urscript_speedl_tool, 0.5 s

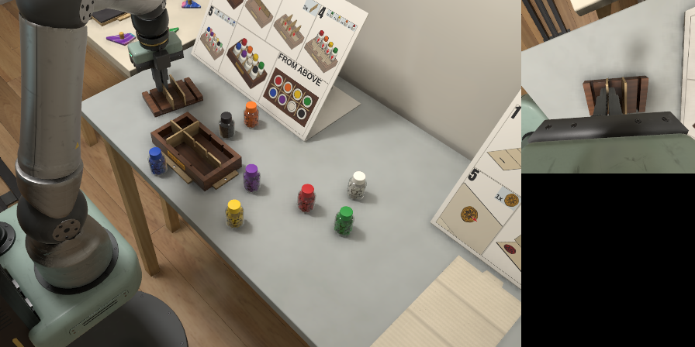R -224 789 937, 0 100 0, 87 0 49, 3. Base. Camera 1624, 1 76 64, 100 -1 0

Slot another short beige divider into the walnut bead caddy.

speedl(in_tool([-0.016, 0.001, -0.109, 0.00, 0.00, 0.21]), a=5)
rq_move(255)
set_base([0.000, 0.000, 0.000])
